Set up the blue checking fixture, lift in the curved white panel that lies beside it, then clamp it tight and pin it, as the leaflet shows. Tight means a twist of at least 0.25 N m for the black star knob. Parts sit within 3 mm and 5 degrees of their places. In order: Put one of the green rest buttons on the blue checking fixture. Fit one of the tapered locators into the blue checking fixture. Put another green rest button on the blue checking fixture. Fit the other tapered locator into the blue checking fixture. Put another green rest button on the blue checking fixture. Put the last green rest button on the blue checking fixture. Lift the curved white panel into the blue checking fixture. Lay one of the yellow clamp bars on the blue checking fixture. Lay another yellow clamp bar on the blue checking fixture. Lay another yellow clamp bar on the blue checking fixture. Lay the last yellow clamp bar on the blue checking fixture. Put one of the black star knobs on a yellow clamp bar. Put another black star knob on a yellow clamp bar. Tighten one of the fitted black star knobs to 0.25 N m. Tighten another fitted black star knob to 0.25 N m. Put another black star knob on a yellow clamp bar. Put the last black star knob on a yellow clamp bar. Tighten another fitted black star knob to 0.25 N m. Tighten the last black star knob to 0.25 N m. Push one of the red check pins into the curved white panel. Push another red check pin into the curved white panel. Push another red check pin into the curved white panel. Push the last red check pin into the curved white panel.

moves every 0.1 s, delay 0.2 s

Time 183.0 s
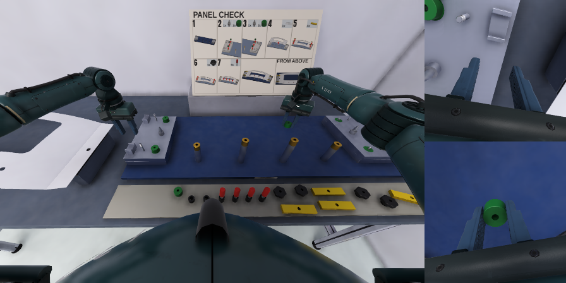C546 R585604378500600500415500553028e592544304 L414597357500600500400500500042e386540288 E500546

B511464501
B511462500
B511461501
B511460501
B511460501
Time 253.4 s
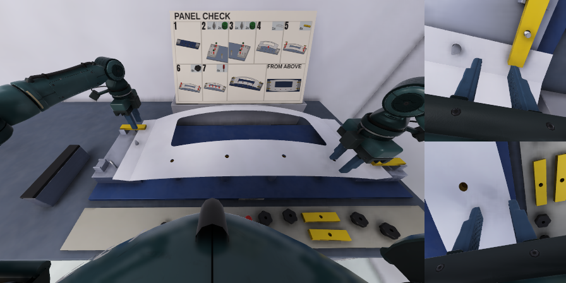C546 R586586309500600500501500400037e631552254 L425592361499600501499499600036e392535294 E500546

R434496482e479498549 L550491461499501500500
R434495481e475490553 L550491461
R434495479e469483556 L551491460499501499500
R434495478e462476557 L551491460
R436496477499499502500e455473553 L551491460
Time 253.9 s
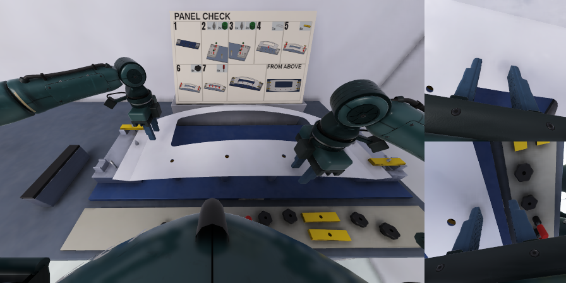C546 R556584300501600501501501400037e622552274 L449587343499600501501499600036e393533294 E500546

R439496477e446476549 L550491461499501500500
R445500478499500501500e444486541 L546493464
R454507482e450499531 L537494470
R467519487e463508518 L529495477500501499500
R482535493 L522498483
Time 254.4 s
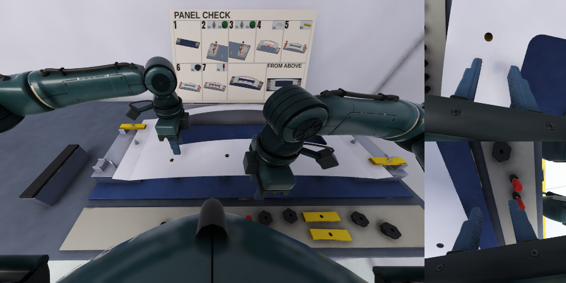C546 R522583287501600500502500400037e592542304 L477583321500600500502500600036e406529302 E500546

R492539498 L516497489
R498536499 L508499494
R499525500 L502500498
R500512500501500500500
R500503500
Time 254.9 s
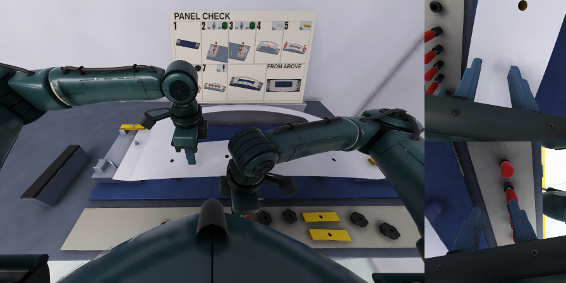C546 R515598285500600499502499400037e588549305 L485581315500600500503500600036e411528305 E500546

hold
R500500500
hold
B500497500
B500493500
B500488500
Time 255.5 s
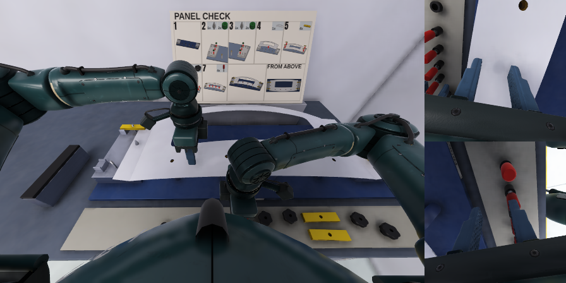C546 R515601285500600500502500400037e588551305 L485581315501600500503500600036e411528305 E500546

B500484500
B500480500
B500476501
B500473501
B500470500
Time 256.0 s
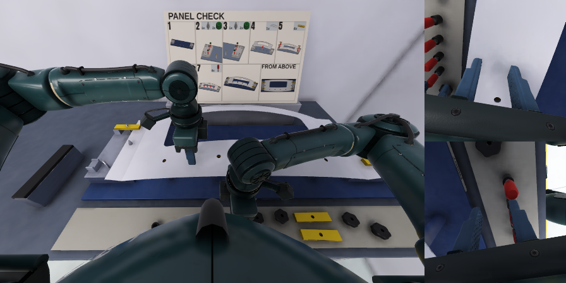C546 R515601285500600500502500400037e588551304 L485581315501600500503500600036e411528305 E500546

B500467500
B499465501
B499463501
B500462500
B500461500
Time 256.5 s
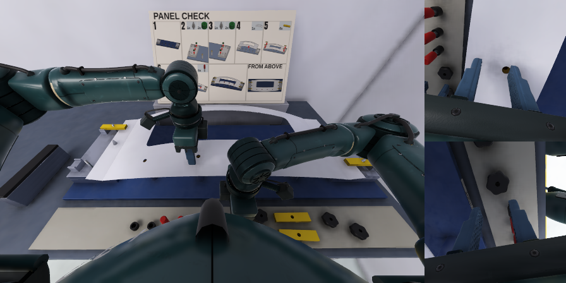C546 R515601285500600500502500400037e588551305 L485581315501600500503500600036e411528305 E500546

B500461501
B500462501
B500462501
B500463500
B500464500
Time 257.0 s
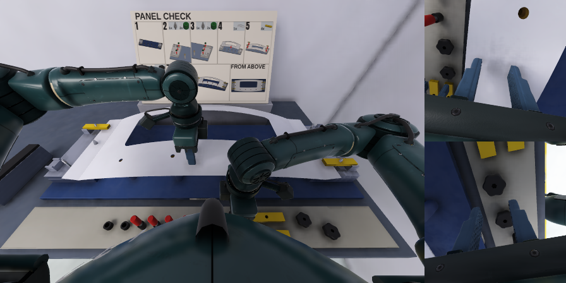C546 R515601285500600500502500400037e588551304 L485581315500600500503500600036e411528305 E500546

B500467500
B499470501
B499473501
B500475500
B500479500
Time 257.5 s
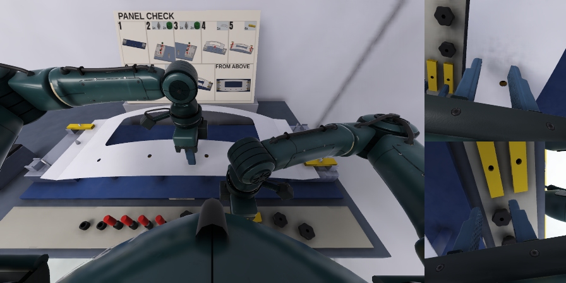C546 R515601285500600500502500400037e588551305 L485581315500600500503500600036e411528305 E500546

B500483500
B500487500
B500492500
B500496500
hold
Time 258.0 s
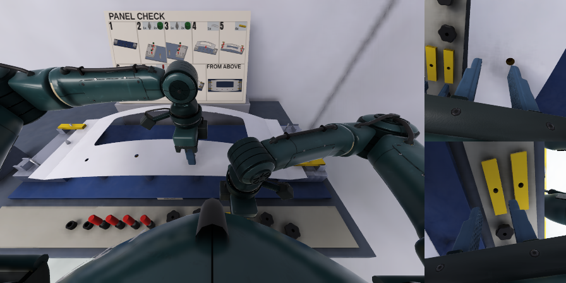C546 R515601285500600500502500400037e588551304 L485581315500600500503500600036e411528305 E500546

hold
hold
R499511500500500500496
R498524500
R497539500
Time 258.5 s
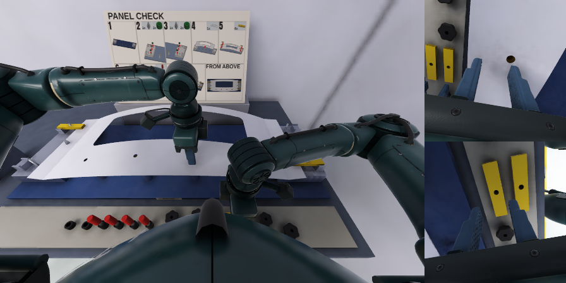C546 R515602285500600500502500400034e588552304 L485581315501600500503500600036e411528305 E500546

R497547499
R497543499500500500500
R498531499
R499516500
hold
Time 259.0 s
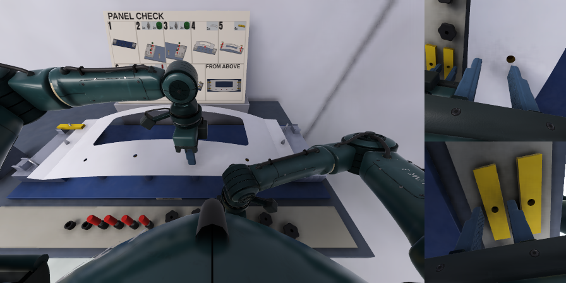C546 R514621284500600500501500400033e587562302 L485581315501600500503500600036e411528305 E500546

R500502500500500500468
hold
hold
hold
hold
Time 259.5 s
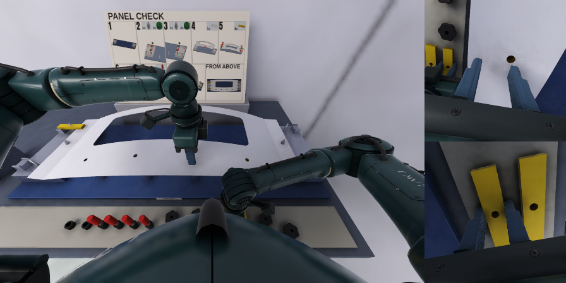C546 R513623284500600499501499400026e587564301 L485581315501600500503500600036e411528305 E500546

hold
R500491501
R500478501
R499459500
R499445500 L500498500
R500442500 L500491500
R504449502e502468507 L501483499
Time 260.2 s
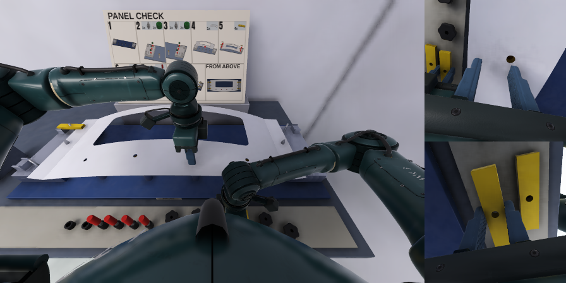C546 R513611284500600500501500400026e586556304 L485581315500600500503500600036e411528305 E500546

R513461509 L504480493
R523473517 L509484486
R536486525 L514499479
R545493531500501500500 L518516474
R550497535 L522530467
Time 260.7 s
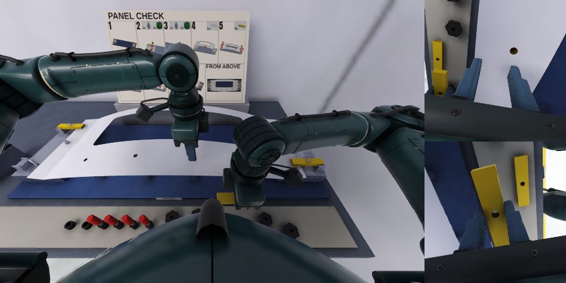C546 R519591288500600500502500400026e592546304 L487574312501600500503500600036e413524305 E500546

R553497537 L526537462
R554497537 L527538459500501500500
R555497537 L527538459
R554497537501500499500 L527538459e544518507
R553497537 L526539460499500500500e545519505
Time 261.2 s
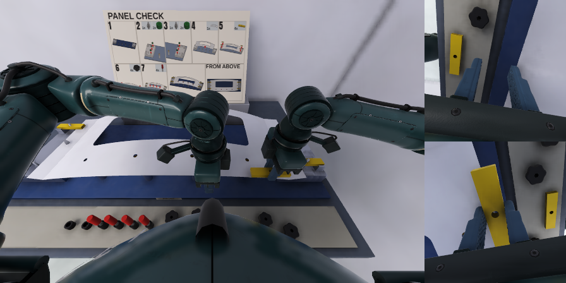C546 R547588308499600499501499400026e619543281 L500591292500600500503500600036e430533311 E500546

R554496538501501499500 L522543466
R554496538e508493487 L517544474
R554496538 L510537485
R553497536 L504527494
R549498533 L500514500
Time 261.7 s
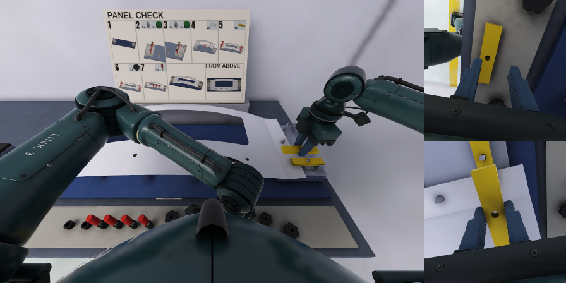C546 R572586326499600500500500400026e625540273 L511610276499600500504500600036e447542312 E500546

R543501530 L500504500
R532511524 L500500500
R523522517 L500500500
R512527510
R504524504500500499500
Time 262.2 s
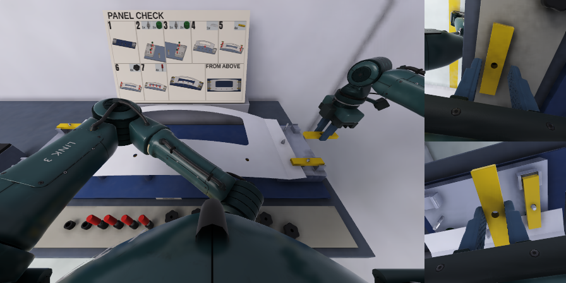C546 R597588343499600500500500400026e624541273 L512617274500600500504500600036e449546311 E500546

R500514501
R499504500
hold
hold
L501506500
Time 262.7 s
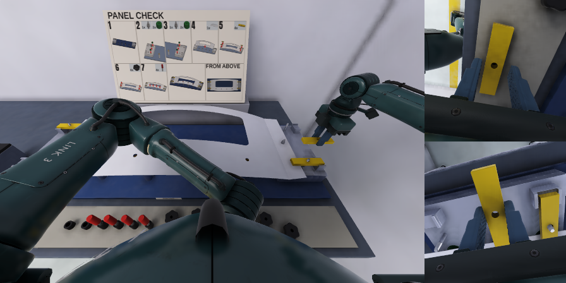C546 R599597345500600500500500400026e624543274 L512617274500600500504500600036e449546311 E500546

L501512500
L502515500
L502514500
L501509500
L500503500501500500500
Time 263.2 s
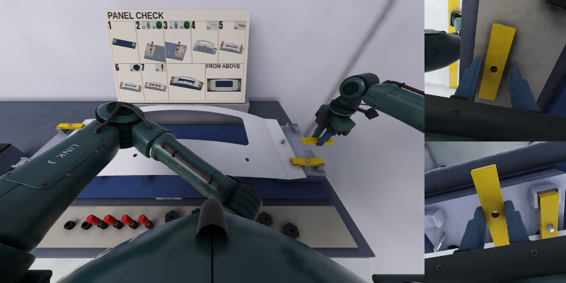C546 R599597345500600500500500400026e624543274 L513622274500600500504500600036e450550311 E500546

hold
L500500500500500500464
hold
R500500500
hold
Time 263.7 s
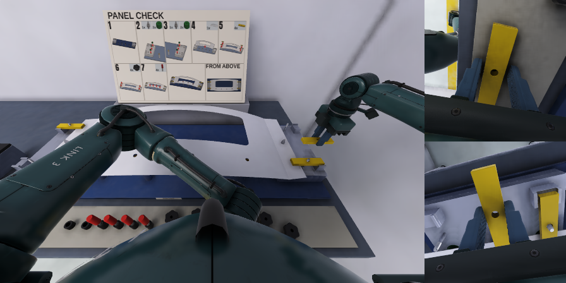C546 R599597345500600500500500400026e624543274 L513624274500600500504500600031e451550311 E500546

hold
hold
R496500507 L500490500
R491500515 L500478500
R483499528 L499460500
R478499538 L499446500
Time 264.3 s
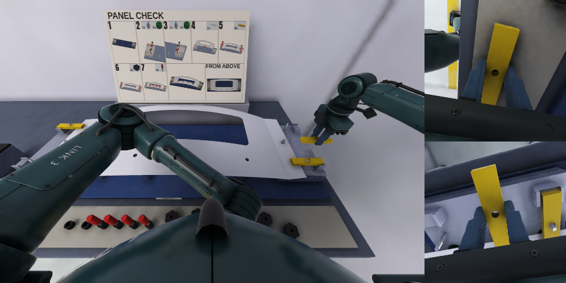C546 R598597347500600500500500400026e623543275 L513621274500600500504500600025e450549311 E500546

R474499544e466497539 L500440500
R475499543501500499500 L499443500
R481499533 L493452502
R488500522 L485462507
R495500511 L474477514
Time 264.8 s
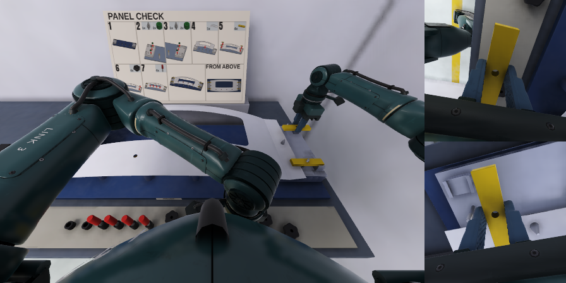C546 R585597368500600499500499400026e605544295 L512591275500600500504500600025e447533312 E500546

L464489519
L453496525
L447498528
L444498529
L442499528500499501500e431501470
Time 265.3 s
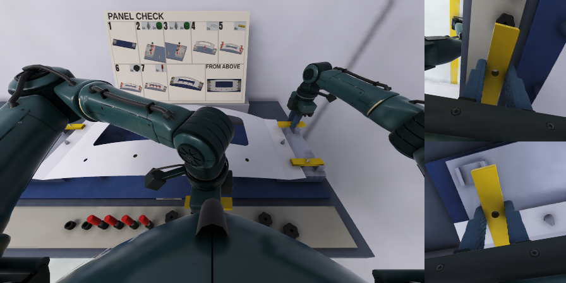C546 R584597370500600500500500400026e602544297 L491585285501600500503500600025e420531309 E500546

L442499527
L441498526
L440498524
R499499500 L439499521
L439499519
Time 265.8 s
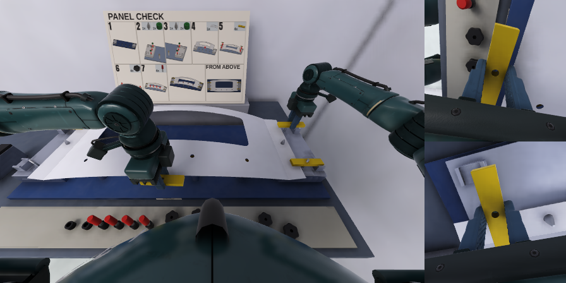C546 R584598370500600500500500400026e602544297 L463584298500600500503500600025e392533293 E500546

L438498518501499500500
L438498516
L437498515
L437498514
L437498514
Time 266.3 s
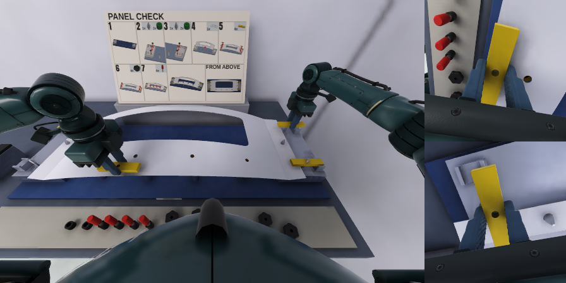C546 R584597370500600500500500400026e602544297 L431584307501600500502500600025e371536265 E500546

L438499513
L437498514
L437498514
L437498514500499501500
L437499514
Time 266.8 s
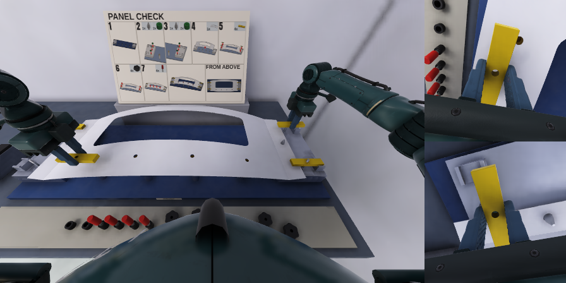C546 R584597370500600500500500400026e602544297 L394583314501600500502500600025e366536245 E500546

L438498514
L438498515
L438499515
L439499514
Re500500501 L442499514501499500500e505496523
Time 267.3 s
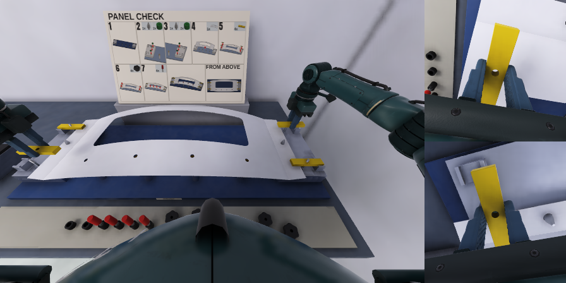C546 R584597370500600500500500400026e602544297 L364582320500600500501500600025e366537246 E500546

L451504512
L462510511
L476524508
L487533505
L495534503
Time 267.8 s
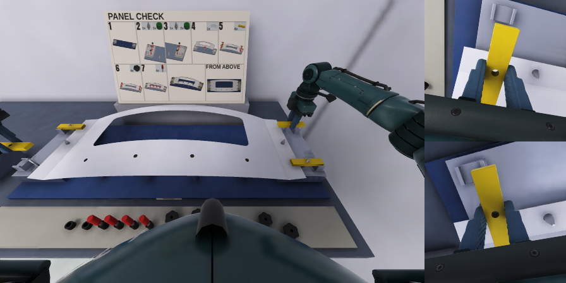C546 R584597370500600500500500400026e602544297 L337587325501600500500500600025e368536258 E500546

L500527502
L501514501
L501504501
hold
hold
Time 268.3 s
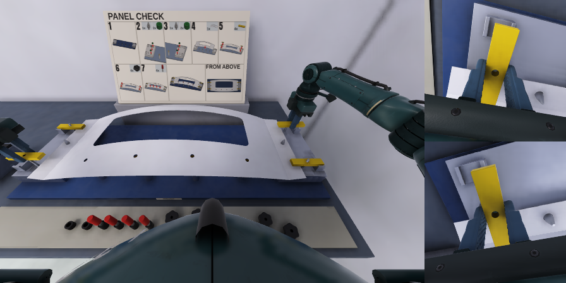C546 R584597370500600500500500400026e602544297 L336598326500600500500500600025e369539259 E500546

L500500500
hold
R500500502 L501501499
R500501504 L502501498
R500501506 L502502497500499500500
R501501506 L501502497
R501501506 L501503498
R500501505 L501503499
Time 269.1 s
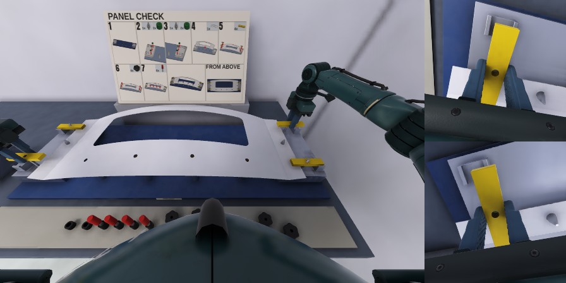C546 R584598372500600500500500400026e600544299 L337599325500600500499500600025e368539257 E500546

R500501505 L500503500
R500502505 L500503500
R499503505 L500504500
R500504503 L500504500
R500504502 L500503500
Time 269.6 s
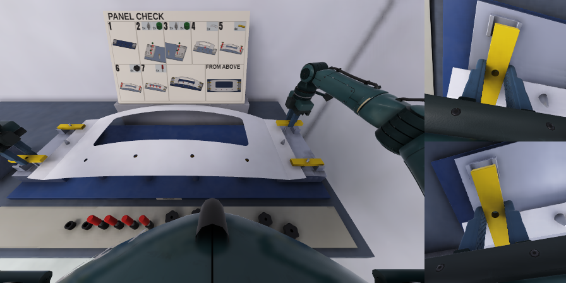C546 R584599375500600500500500400026e597544301 L337600325500600500499500600025e368540257 E500546

R500505501 L500503500
R500505500 L500504500
R500506499 L500504500
R500505500 L500503500
R500505500 L500503500
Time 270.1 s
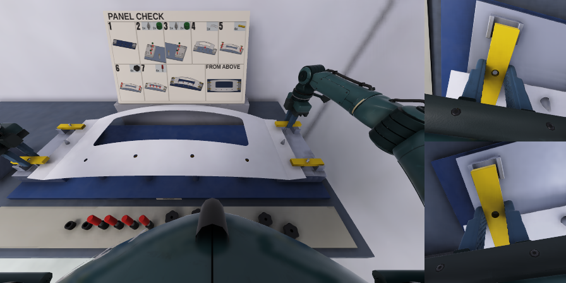C546 R584601376500600500500500400026e596545301 L337602325500600500499500600025e368540257 E500546

R500505500 L500504500
R500506500 L500504500
R500506500 L500504500
R500505500 L500503500
hold
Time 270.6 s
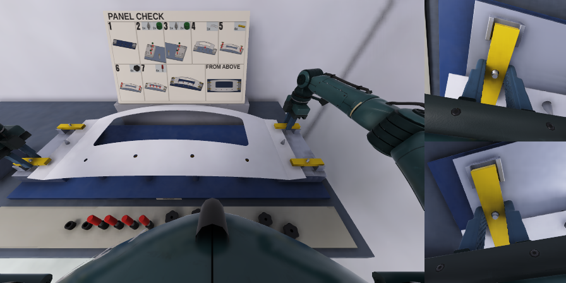C546 R584604376500600500500500400026e596546301 L337604325500600500499500600025e369541258 E500546

hold
R500500500500500500500
hold
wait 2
R500500500500500500515 L500502500500500500515
R500500500500500500511 L500502500500500500511
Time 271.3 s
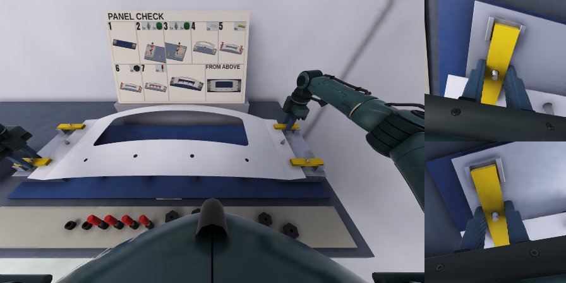C546 R583605376499600500500500400026e596547301 L337605325500600500499500600025e368541258 E500546

hold
hold
R500497500 L502496500
R499490499500500499500 L504487499
R497483494500500499512 L511479499500500500512
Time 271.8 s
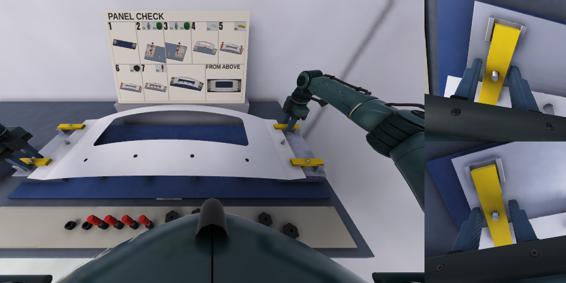C546 R584605376499600500500500400037e596547301 L337605325500600500499500600036e368541257 E500546

R493479483 L524478497
R488481472 L540481496
R483489461 L553486494
R478497452 L561488493
R475500446499500501500e528500474 L564489493
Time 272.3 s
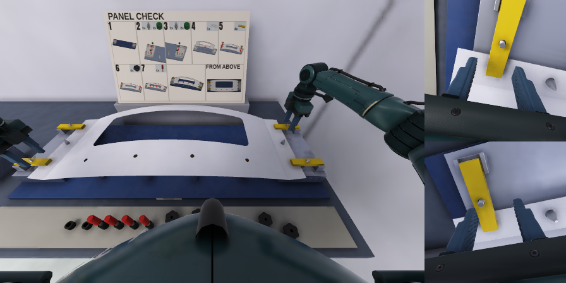C546 R580596367501600501500501400049e606545294 L350596324500600500499500600048e366538250 E500546

R474501443 L566490493
R474500442 L566490493
R473500442 L567490493499500499500
R473500442 L567489493
R473501442 L566490493e504498522
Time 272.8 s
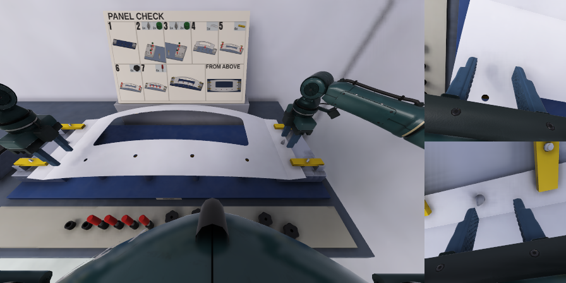C546 R567596338501600501500501400049e619545281 L384590320499600501499499600048e366538248 E500546

R474501442 L566490494e506497527
R476501446 L567489494e510498534
R480501455 L567489493e513500538
R484501466 L565489493e518498543
R487502474 L566490493e523497547
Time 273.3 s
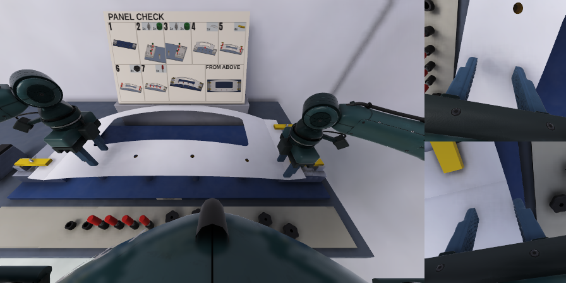C546 R555596309501600501500501400049e622546276 L418585317499600500499500600048e370537263 E500546

R491502482 L566490493e529496548
R496501491 L566490493e534494548
L564489494e540492547
L564489494e546491545
L560492494
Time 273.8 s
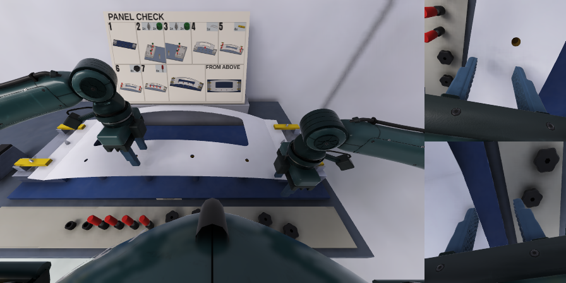C546 R550596299501600500500500400049e622547277 L453579314500600500499500600048e387534289 E500546

L550499494499500500500
L536507496
L521516498
L509518499
L503511500
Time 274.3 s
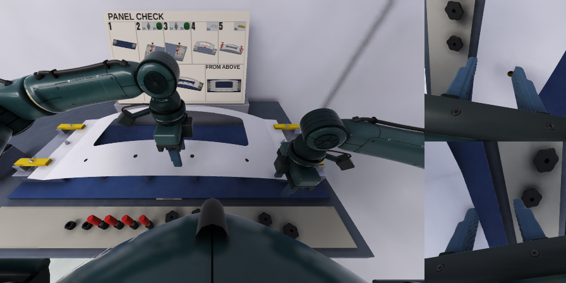C546 R550596299501600500500500400049e622547277 L478578311499600500499500600048e405533302 E500546

L501503500
hold
hold
B497499500
B487496500
B472492499
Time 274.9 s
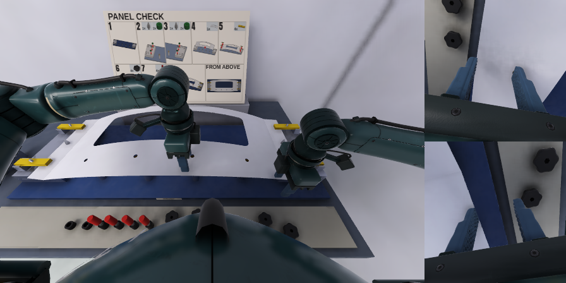C546 R550596299501600500500500400049e622547276 L480582311500600500499500600048e407535303 E500546

B458489499
B452488498
B455488499
B466491499
B482495500
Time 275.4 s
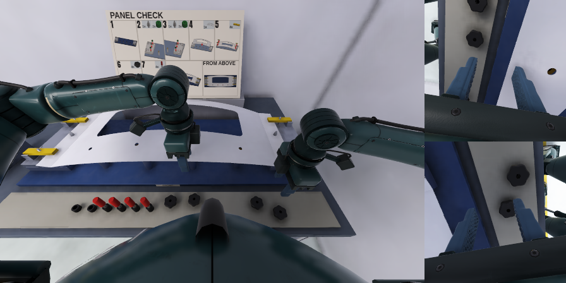C546 R550596299501600500500500400049e622547277 L480582311500600500499500600048e407535304 E500546

hold
hold
hold
hold
hold
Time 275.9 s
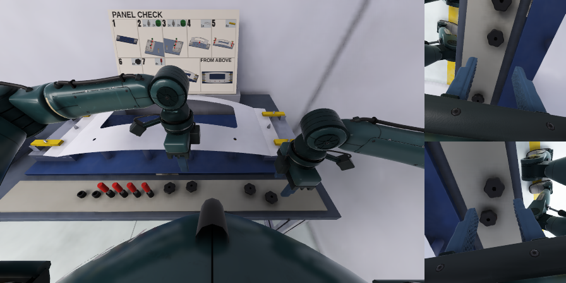C546 R550596299501600500500500400049e622547276 L480582311500600500499500600048e407535303 E500546

hold
R500508500 L500510500
R499518500 L499523500
R499532500 L498540500
R499541500 L498550500
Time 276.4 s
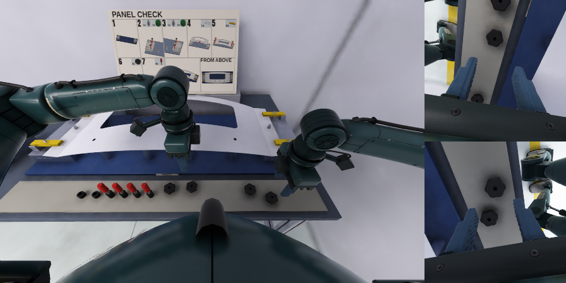C546 R550599299501600500500500400049e622548276 L480585311500600500499500600048e407538303 E500546

R499536500 L498545499
R499524500500500501500 L499531500
R499511500 L500515500
R500504499 L500505500
hold
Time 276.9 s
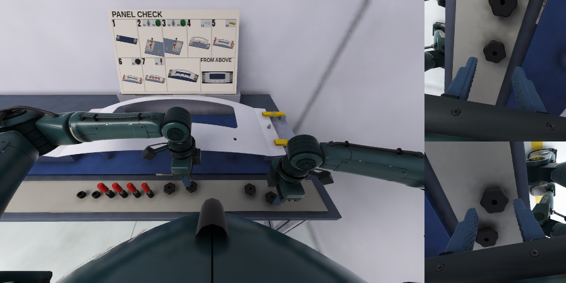C546 R550614299500600500500500400049e621554275 L480604311500600499499501600048e406547302 E500546

hold
hold
hold
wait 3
R500506501500504500500 L500507501
R501512502501508500500 L501516501501502500500
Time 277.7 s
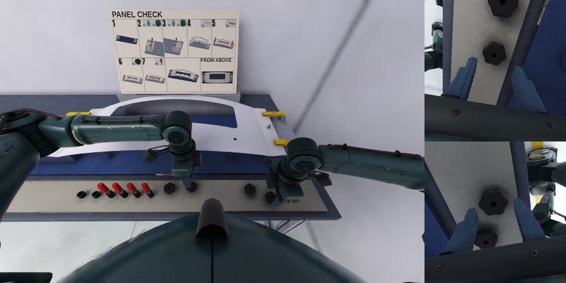C546 R550615299500600500500500400049e621555275 L480606311500600500499500600048e406548302 E500546

R501517501 L501528500501503499500
R501517500500503500500 L502536499500504499500e502515498
R500511500 L501532499500504500500
R500504500 L501521500
L501511500
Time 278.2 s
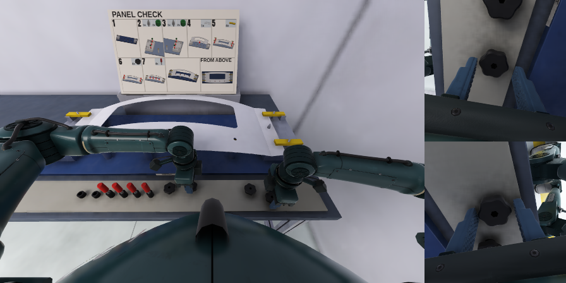C546 R550622299500600500491500400049e621557274 L480619311500600500505500600048e407554301 E500546

hold
L500500500
R500500500500500499460 L500499500500500500460
R500500500500500499460 L500499500500500500460
R500500500500500500460 L500500500500500500460
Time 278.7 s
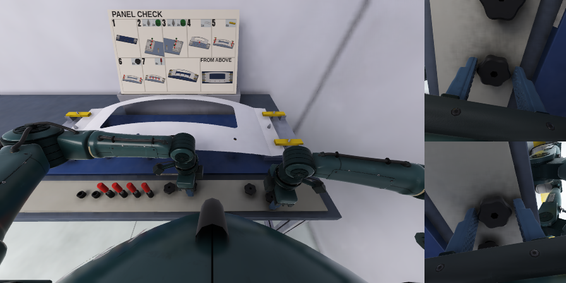C546 R550622299500600500492500400044e620558275 L480622311500600500505500600047e407555301 E500546

R500500500500500500464 L500500500500500500462
hold
hold
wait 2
R500490500 L500490500
R500479502500499501500 L500478500
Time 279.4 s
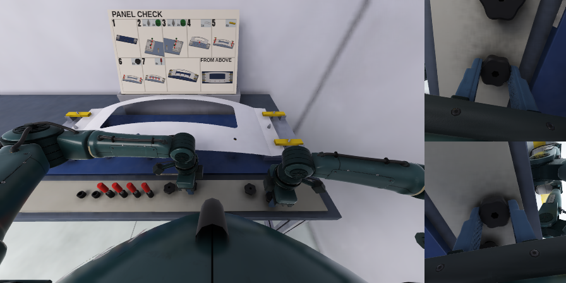C546 R550622299501600500492500400035e620558275 L480622311500600500505500600035e407555301 E500546

R503468507500497501500 L499463500
R508465515500495500500 L497456500
R514469528500489500500 L492461501500495500500
R520478539500483500500e502483502 L485472501500488500500
R526483548500479499500 L480484502500480500500
